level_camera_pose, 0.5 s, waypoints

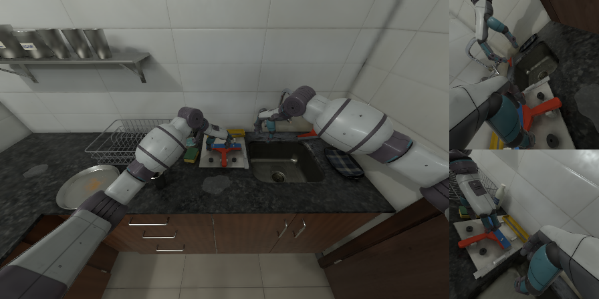R 196 449 602, 0 100 0, -43 0 90, 54, tips 21 22 153, 33 96 155, 9 95 155. L -33 535 614, -4 97 24, -97 3 -26, 69, tips 21 -13 154, 30 -102 155, 6 -103 155. Base. Head 0 42. Camera 644, 0 67 74, 100 0 0
R549612401500600500457500590054t500500500i500500500m500500500 L492634404496597524403503474069t500500500i500500500m500500500 B500500500 E500500

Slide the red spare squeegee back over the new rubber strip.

R549612401500600500457500590051i500497500m500497500 L499638402499595531400500497049t500489500i500510500m500512500
